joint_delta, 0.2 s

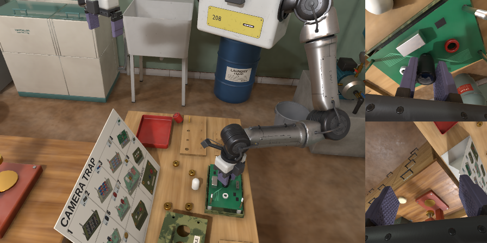R joints 69 59 -48 124 94 -115 62, 409 -300 472, 0 0 -100, 0 100 0, 94. L joints 17 31 -44 104 34 -94 117, 405 190 76, 0 0 -100, -95 30 0, 27. Torso joints 505. Base. Camera 1013 372 803, -67 -40 -63, -55 84 4

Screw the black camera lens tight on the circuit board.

L496497507501496497525494 B500500500
